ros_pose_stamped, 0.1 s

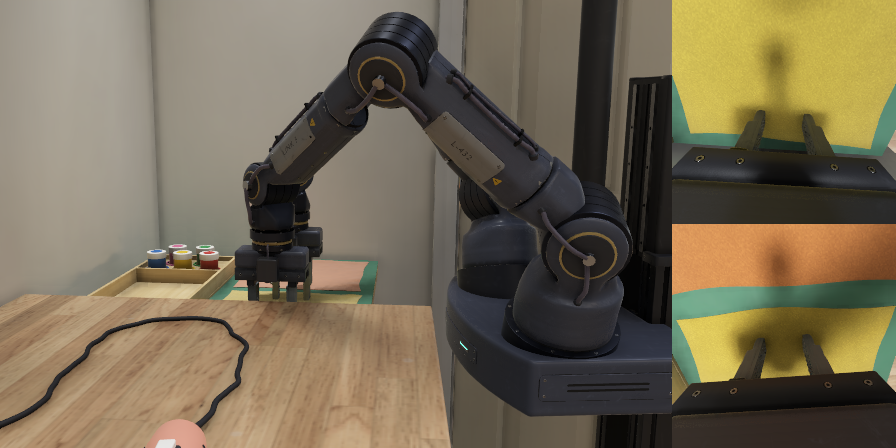R 449 -161 13, 0 0 -100, -99 16 0, 46. L 477 12 13, 0 0 -100, -99 16 -1, 47. Base. Camera 434 1077 362, -5 -98 -17, -100 5 0
right_pose: {position: {x: 0.4489, y: -0.1609, z: 0.0133}, orientation: {x: -0.649, y: 0.760, z: -0.001, w: 0.000}}
right_gripper: {position: 0.0460}
left_pose: {position: {x: 0.4769, y: 0.0115, z: 0.0134}, orientation: {x: -0.648, y: 0.762, z: -0.003, w: 0.001}}
left_gripper: {position: 0.0465}
base: {forward: 0.0000, left: 0.0000, turn_left: 0.000}

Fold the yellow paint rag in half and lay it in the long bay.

right_pose: {position: {x: 0.4485, y: -0.1610, z: 0.0096}, orientation: {x: -0.649, y: 0.761, z: 0.000, w: -0.001}}
right_gripper: {position: 0.0072}
left_pose: {position: {x: 0.4767, y: 0.0120, z: 0.0087}, orientation: {x: -0.648, y: 0.762, z: -0.002, w: 0.000}}
left_gripper: {position: 0.0094}
base: {forward: 0.0001, left: 0.0000, turn_left: 0.000}
